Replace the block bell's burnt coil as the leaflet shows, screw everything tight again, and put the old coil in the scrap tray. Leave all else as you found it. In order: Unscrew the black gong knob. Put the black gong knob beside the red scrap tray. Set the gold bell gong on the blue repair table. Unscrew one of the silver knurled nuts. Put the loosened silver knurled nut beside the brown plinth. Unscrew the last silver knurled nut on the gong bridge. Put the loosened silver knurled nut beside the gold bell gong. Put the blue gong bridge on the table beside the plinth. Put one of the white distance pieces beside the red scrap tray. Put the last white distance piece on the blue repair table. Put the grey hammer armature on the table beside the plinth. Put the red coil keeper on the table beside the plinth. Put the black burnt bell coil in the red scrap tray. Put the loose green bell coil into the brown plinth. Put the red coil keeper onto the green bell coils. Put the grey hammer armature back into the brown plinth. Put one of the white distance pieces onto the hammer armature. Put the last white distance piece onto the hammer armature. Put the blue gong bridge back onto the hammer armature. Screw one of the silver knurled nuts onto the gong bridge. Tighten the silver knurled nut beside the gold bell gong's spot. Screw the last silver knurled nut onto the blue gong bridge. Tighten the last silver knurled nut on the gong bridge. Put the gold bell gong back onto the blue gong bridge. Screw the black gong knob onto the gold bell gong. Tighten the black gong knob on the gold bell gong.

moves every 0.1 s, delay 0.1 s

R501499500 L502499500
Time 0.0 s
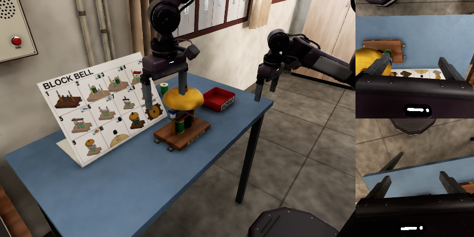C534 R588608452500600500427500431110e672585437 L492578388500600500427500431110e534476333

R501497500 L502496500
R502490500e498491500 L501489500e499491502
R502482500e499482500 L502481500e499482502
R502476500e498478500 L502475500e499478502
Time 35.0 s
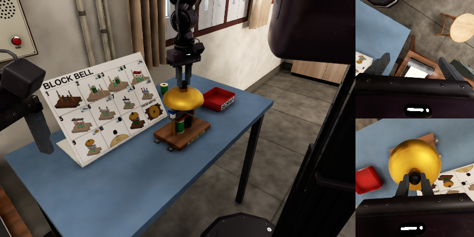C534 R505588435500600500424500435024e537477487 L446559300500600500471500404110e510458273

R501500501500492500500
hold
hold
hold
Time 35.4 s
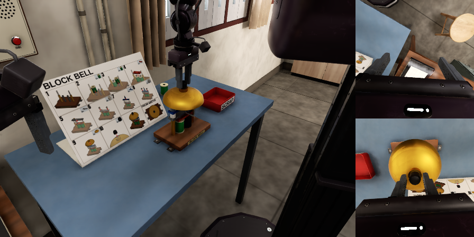C534 R505588435501600500437501422036e536476487 L446559300500600500471500404110e510458273

hold
hold
R502499500500524501500
R502499500500547501500
R502500501500555500500e502510505
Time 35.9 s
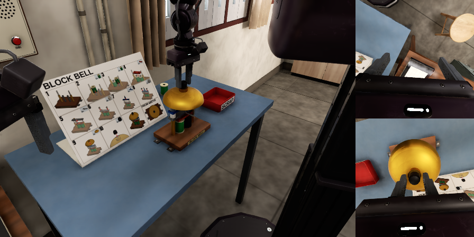C534 R505588434500600500420500440036e537477487 L446559300500600500471500404110e510458273

R501500501500555500500
R501500501500555500500
R501500501500555500500
R502499500500555500500e501508502
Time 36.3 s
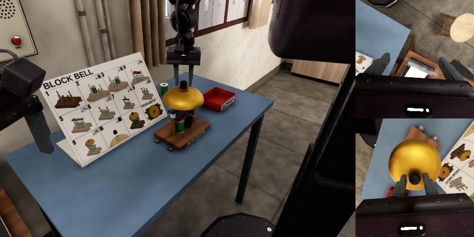C534 R505588435500600500402500520036e538481489 L446559300500600500471500404110e510458273

R502499500500555500500
R501499500500555501500
R501500501500555501500
R501500501500556500500e502507503
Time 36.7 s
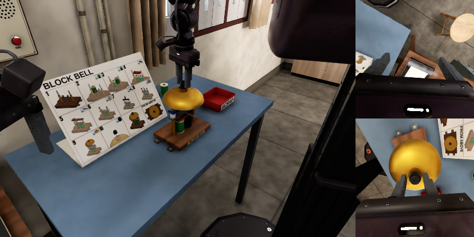C534 R505588434500600500449500586036e539486491 L446559300500600500471500404110e510458273

R502499501500555500500
R501500500500555500500
R501500500500555500500
R502500501500555500500e500508500
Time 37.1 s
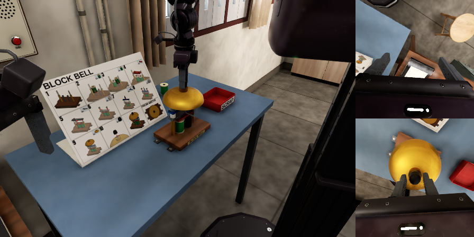C534 R505588434500600500531500595036e540490492 L446559300500600500471500404110e509457273

R502500501500555500500
R502499501500555500500
R502500501500556500500e498499499
R501500501500555500500e496494498
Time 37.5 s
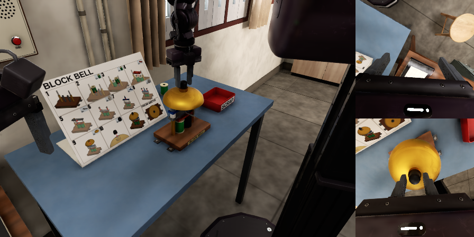C534 R505588435500600500592500540036e542493493 L446559300500600500471500404110e510458273

R501499500500555500500
R501499500500555500500e499502500
R501500501500555500500e497497498
R501499501500555500500
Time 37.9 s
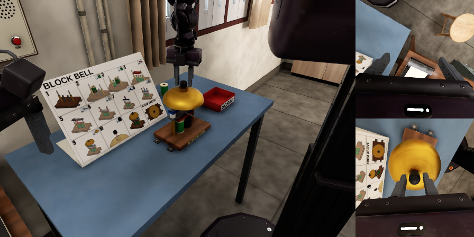C534 R505588434500600500591500458036e541493493 L446559300500600500471500404110e510458273

R502500500500555500480e500503501
R502500501500555500500e497497499
R501499501500552500500
R501499500500532500500
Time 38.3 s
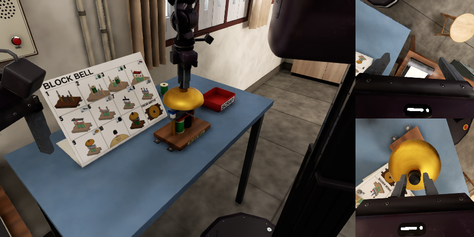C534 R505588435500600500530500405036e541492493 L446559300500600500471500404110e510458273

R502500500500507500500e498499499
R502499500500478500500
R502499500500455500500
R502499500500445500500e497490498
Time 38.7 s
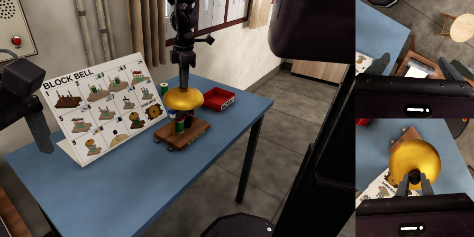C534 R505588435500600500536500407025e541492493 L446559300500600500471500404110e510458273

R502499500500443500500
R502499500500444500500
R502499500500444500500
R502500500500444500500
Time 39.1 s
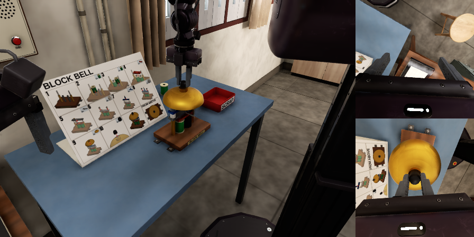C534 R505588434500600500594500466025e540488492 L446559300500600500471500404110e510458273

R502500500500443500500
R502500500500443500500
R502500500500444500500e496491496
R502500500500444500500
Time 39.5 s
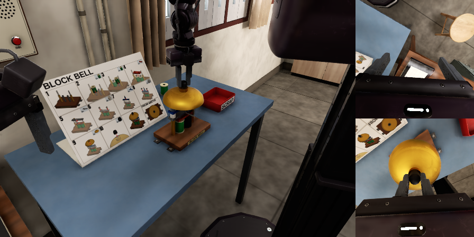C534 R505588435500600500587500549025e539485491 L446559300500600500471500404110e510458273

R502500500500443500500
R502500500500443500500e496489495
R502500500500444500500
R502500500500444500500
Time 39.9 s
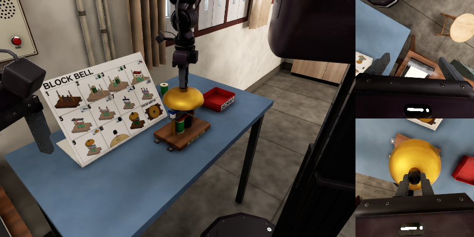C534 R505588435500600500519500598025e538481489 L446559300500600500471500404110e510458273

R502500500500443500500
R502500500500443500500e499503500
R502500500500444500500
R502500500500444500500e499503500
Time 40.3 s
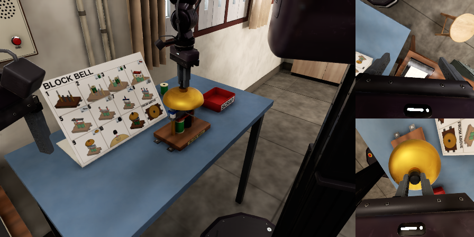C534 R505588435500600500438500579025e537479489 L446559300500600500471500404110e510458273

R501500501500443500500e500504501
R501500501500444500500
R501500500500444500500e499502500
R502500500500443500500
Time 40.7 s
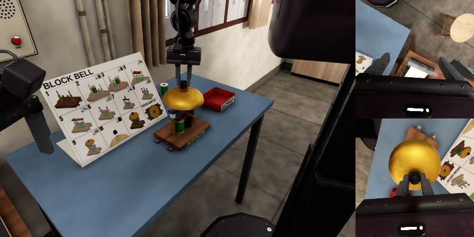C534 R505588435500600500400500505025e537479488 L446559300500600500471500404110e510458273

R502500500500447500500
R502496500500467500500
R502493500
R502494500
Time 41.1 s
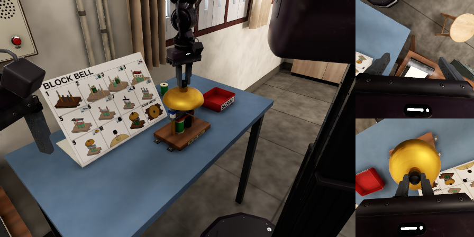C534 R505587435500600500416500446025e537477488 L446559300500600500471500404110e510458273

hold
hold
hold
hold
